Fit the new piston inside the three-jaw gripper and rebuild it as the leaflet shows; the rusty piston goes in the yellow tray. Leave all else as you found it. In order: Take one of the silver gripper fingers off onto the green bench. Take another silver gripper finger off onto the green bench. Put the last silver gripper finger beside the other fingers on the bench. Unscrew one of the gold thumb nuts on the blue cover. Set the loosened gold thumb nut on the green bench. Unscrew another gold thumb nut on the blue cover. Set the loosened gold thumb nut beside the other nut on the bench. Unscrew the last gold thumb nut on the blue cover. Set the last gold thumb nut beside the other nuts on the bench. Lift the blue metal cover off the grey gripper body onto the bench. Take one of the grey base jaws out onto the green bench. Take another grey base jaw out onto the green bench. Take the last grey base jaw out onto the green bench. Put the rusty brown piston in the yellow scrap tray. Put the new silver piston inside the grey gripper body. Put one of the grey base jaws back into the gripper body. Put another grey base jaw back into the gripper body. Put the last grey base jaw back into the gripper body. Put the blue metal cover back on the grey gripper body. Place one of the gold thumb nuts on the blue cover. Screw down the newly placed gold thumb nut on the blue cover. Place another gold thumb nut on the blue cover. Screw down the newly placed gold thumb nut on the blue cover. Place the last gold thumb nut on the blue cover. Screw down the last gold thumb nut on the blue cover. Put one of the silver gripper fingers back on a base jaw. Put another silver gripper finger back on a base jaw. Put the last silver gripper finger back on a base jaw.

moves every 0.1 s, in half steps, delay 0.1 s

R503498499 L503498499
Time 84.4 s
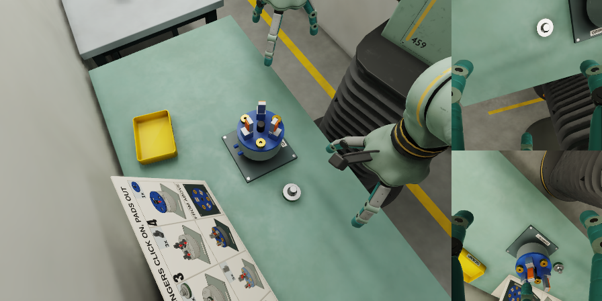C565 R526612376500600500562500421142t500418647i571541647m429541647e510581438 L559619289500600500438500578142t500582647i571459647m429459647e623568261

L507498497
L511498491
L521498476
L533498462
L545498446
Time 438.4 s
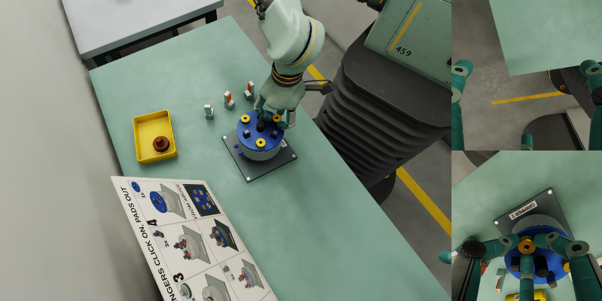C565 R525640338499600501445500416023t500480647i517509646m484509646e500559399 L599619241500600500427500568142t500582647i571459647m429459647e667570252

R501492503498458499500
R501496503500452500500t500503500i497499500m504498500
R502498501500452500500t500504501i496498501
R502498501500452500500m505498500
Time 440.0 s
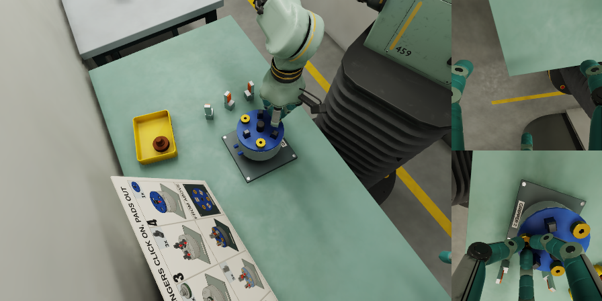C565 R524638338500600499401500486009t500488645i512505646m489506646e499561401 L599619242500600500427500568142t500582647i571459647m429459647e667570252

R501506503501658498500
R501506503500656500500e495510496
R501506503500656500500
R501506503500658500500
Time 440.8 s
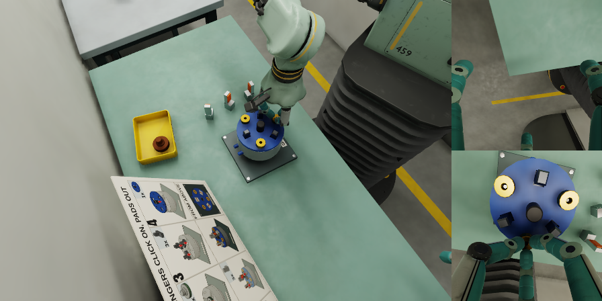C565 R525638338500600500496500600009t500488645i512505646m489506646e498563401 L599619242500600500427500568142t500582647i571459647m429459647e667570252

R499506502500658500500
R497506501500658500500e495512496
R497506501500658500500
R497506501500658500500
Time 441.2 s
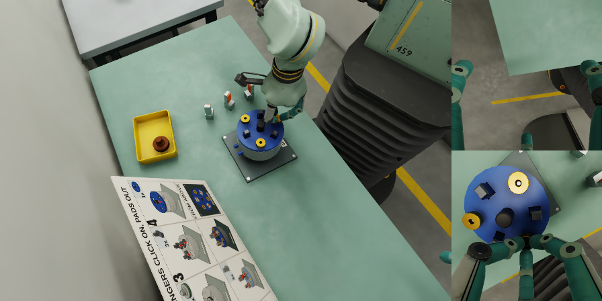C565 R525638338500600500571500570009t500488645i512505646m489506646e497565401 L599619241500600500427500568142t500582647i571459647m429459647e667570252

R497506503500658500500
R497506503500656500500e494514498
R499506504500658500500
R499506504500658500500
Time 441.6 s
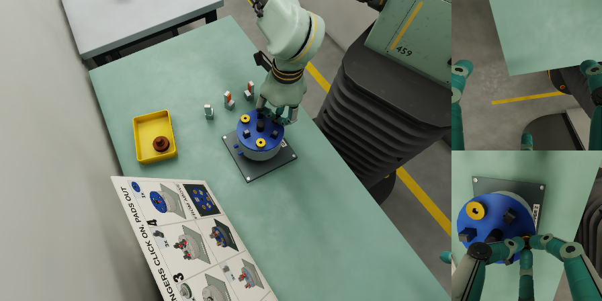C565 R525638337500600500600500494009t500488645i512505646m489506646e496566401 L599619241500600500427500568142t500582647i571459647m429459647e667570252

R498506506500658500500
R498506506500650500500
R498506506500612500500e497510497
hold
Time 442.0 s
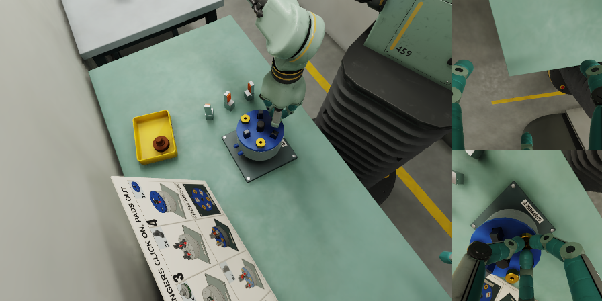C565 R525638337500600499563499423009t500488645i512505646m489506646e495568401 L599619241500600500427500568142t500582647i571459647m429459647e667570252

hold
hold
hold
hold
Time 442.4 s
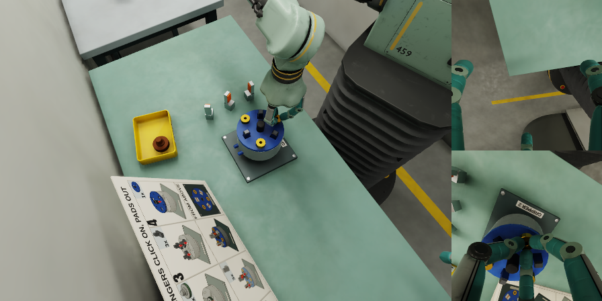C565 R525638337500600499540499408009t500488645i512505646m489506646e495568401 L599619241500600500427500568142t500582647i571459647m429459647e667570252

R500500506502488501500
R500496506502468501500t500504498i491497495m508496495
R500496506502432501500t500497500i499501498m500501498
R500496506502398501500t500492501i505504500m495504500
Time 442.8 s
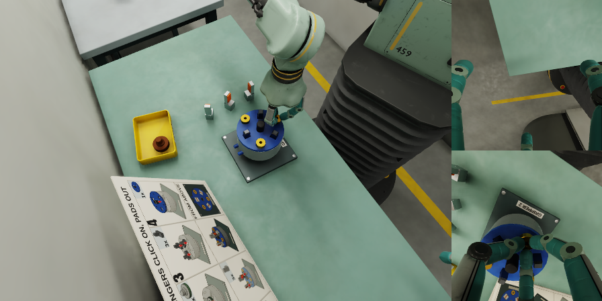C565 R525638337500600499545500411009t500488645i512506646m488506646e496568401 L599619241500600500427500568142t500582647i571459647m429459647e667570252

R500496504500372500500t500490502i506503500m494505500
R501496503500360500500i506503501m494504501
R502496501500356500500t500498501i503501501m497502501
R502498501500354500500e506486496
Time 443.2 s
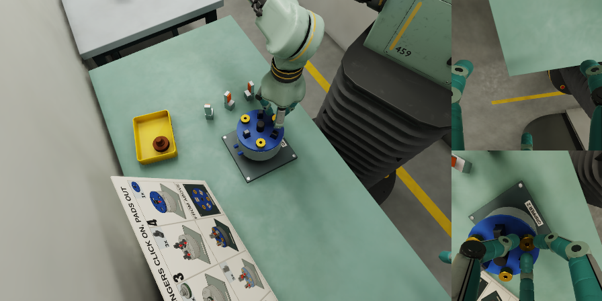C565 R525638338500600500587500451023t500480646i516510646m483510646e496567401 L599619242500600500427500568142t500582647i571459647m429459647e667570252

R501498503500354500500
R501498503500354500500
R501498503500354500500
R501498503499354502500
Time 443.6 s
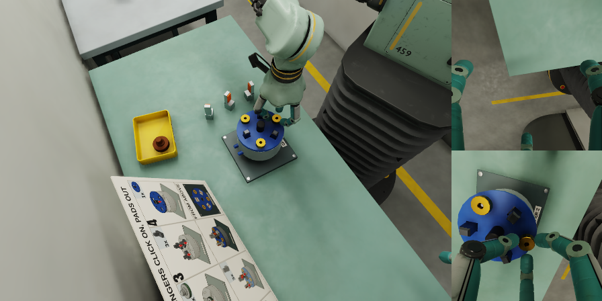C565 R525638338500600500596500527025t500480647i518510647m482510647e497565401 L599619241500600500427500568142t500582647i571459647m429459647e668570252

R499498502499352502500
R501498503499352502500
R501498503500352500500e506490496
R501498503500354500500
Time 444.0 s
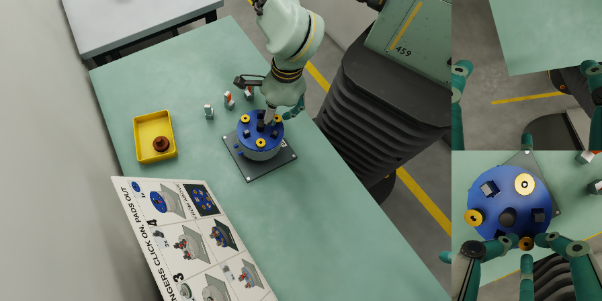C565 R525638338500600500548500588025t500480647i518510647m482510647e497564401 L599619242500600500427500568142t500582647i571459647m429459647e668570252

R501496503500354500500
R499496502500354500500
R501498503500354500500
R501498503500354500500
